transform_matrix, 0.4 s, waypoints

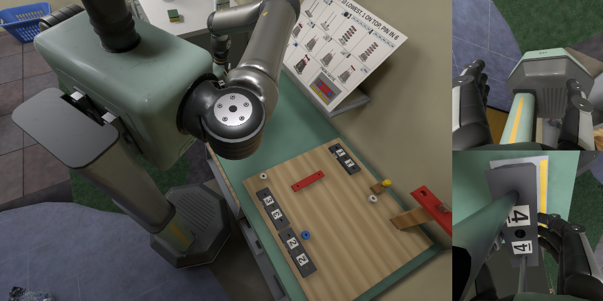R 488 81 971, 0 0 -100, -86 51 0, 48, tips 0 -46 145, 23 21 147, 0 20 147, -23 22 147. L -22 362 470, -17 -12 -98, 96 -25 -13, 126, tips 0 76 145, 23 -74 147, 0 -74 147, -23 -74 147. Base. Camera -148 -370 1701, 43 28 -86, 57 -82 2
right matrix: -0.508 -0.861 0.002 0.488 -0.861 0.508 0.004 0.081 -0.004 0.000 -1.000 0.971; gripper: 0.048; thumb: 0.000 -0.046 0.145; index: 0.023 0.021 0.147; middle: 0.000 0.020 0.147; ring: -0.023 0.022 0.147
left matrix: 0.227 0.959 -0.168 -0.022 0.961 -0.248 -0.121 0.362 -0.158 -0.134 -0.978 0.470; gripper: 0.126; thumb: 0.000 0.076 0.145; index: 0.023 -0.074 0.147; middle: 0.000 -0.074 0.147; ring: -0.023 -0.074 0.147
base: 0.000 0.000 0.000

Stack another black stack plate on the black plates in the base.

right matrix: -0.507 -0.862 0.008 0.488 -0.862 0.507 0.000 0.081 -0.004 -0.007 -1.000 0.969; gripper: 0.050; thumb: 0.000 -0.047 0.145; index: 0.023 0.022 0.147; middle: 0.000 0.021 0.147; ring: -0.023 0.023 0.147
left matrix: 0.227 0.959 -0.167 -0.022 0.961 -0.248 -0.123 0.362 -0.159 -0.133 -0.978 0.471
